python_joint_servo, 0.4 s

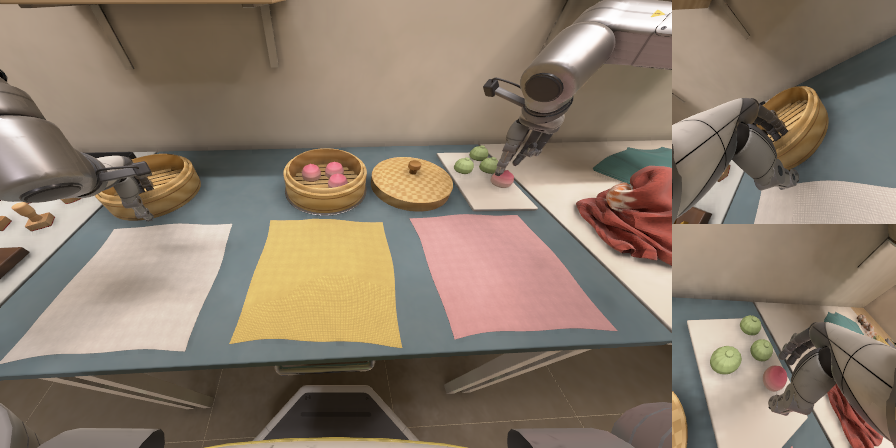R joints 103 83 -92 99 -105 87 -92, 611 -408 870, 0 1 -100, 62 -78 -1, 60, tips 12 13 134, 26 89 135, 6 89 136, -11 43 71. L joints 76 103 -64 132 -119 78 -97, 501 405 842, 19 10 -98, -86 -47 -22, 55, tips 13 -15 134, 25 -86 135, 7 -87 135, -11 -87 131. Torso joints 455. Base. Head 0 46. Camera 134 0 1155, 69 0 -72, 0 -100 0
right.servo_j([1.799, 1.454, -1.601, 1.733, -1.841, 1.523, -1.613])
right.gripper.move(0.060)
right.move_thumb(0.012, 0.013, 0.134)
right.move_index(0.026, 0.089, 0.135)
right.move_middle(0.006, 0.089, 0.136)
right.move_ring(-0.011, 0.043, 0.071)
left.servo_j([1.333, 1.806, -1.111, 2.310, -2.085, 1.355, -1.693])
left.gripper.move(0.055)
left.move_thumb(0.013, -0.015, 0.134)
left.move_index(0.025, -0.086, 0.135)
left.move_middle(0.007, -0.087, 0.135)
left.move_ring(-0.011, -0.087, 0.131)
torso.move(0.455)
base.move(0.000, 0.000, 0.000)
head.move(0.000, 0.800)

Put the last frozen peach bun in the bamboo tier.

right.servo_j([1.734, 1.466, -1.620, 1.744, -1.886, 1.452, -1.588])
right.move_thumb(0.013, 0.012, 0.134)
right.move_index(0.026, 0.088, 0.135)
right.move_middle(0.006, 0.090, 0.136)
left.servo_j([1.334, 1.805, -1.111, 2.310, -2.085, 1.356, -1.693])
